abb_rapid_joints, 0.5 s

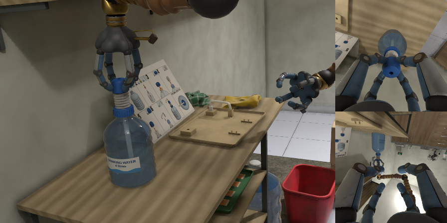R joints -64 -47 24 102 146 -48 172, 323 -59 165, 28 96 3, -76 20 62, 60, tips 0 -40 179, 40 0 179, 0 39 179, -40 0 179. L joints 74 72 -88 100 69 -89 5, 660 501 337, 11 1 -99, -93 34 -10, 46, tips 0 33 178, 32 1 178, 0 -33 178, -34 -1 178. Torso joints 558. Camera -125 1329 615, 56 -76 -32, -82 -56 -10
T_ROB_R: MoveAbsJ [-64.4,-46.8,24.1,101.8,146.1,-48.1,172.5], vmax, fine, tool0;
T_ROB_R: g_MoveTo 59.6;
T_ROB_R: Set_thumb [0.0,-39.8,178.9];
T_ROB_R: Set_index [39.7,0.0,178.6];
T_ROB_R: Set_middle [0.1,39.4,179.1];
T_ROB_R: Set_ring [-39.8,-0.3,179.0];
T_ROB_L: MoveAbsJ [73.9,71.8,-88.2,100.3,69.3,-89.5,5.1], vmax, fine, tool0;
T_ROB_L: g_MoveTo 46.5;
T_ROB_L: Set_thumb [0.0,33.0,177.9];
T_ROB_L: Set_index [31.7,0.6,178.3];
T_ROB_L: Set_middle [-0.1,-33.1,178.3];
T_ROB_L: Set_ring [-33.6,-1.1,178.0];
Set_torso [557.7];

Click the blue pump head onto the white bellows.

T_ROB_R: MoveAbsJ [-64.5,-46.8,24.1,101.7,146.1,-48.1,172.5], vmax, fine, tool0;
T_ROB_R: Set_index [40.0,0.5,178.7];
T_ROB_R: Set_middle [0.2,39.0,179.0];
T_ROB_R: Set_ring [-39.9,-0.2,178.7];
T_ROB_L: MoveAbsJ [73.9,72.0,-89.0,100.1,69.3,-88.6,5.3], vmax, fine, tool0;
T_ROB_L: g_MoveTo 32.0;
T_ROB_L: Set_thumb [0.0,7.9,165.0];
T_ROB_L: Set_index [-4.3,0.0,157.3];
T_ROB_L: Set_middle [-0.2,3.8,157.3];
T_ROB_L: Set_ring [1.5,-0.5,157.9];
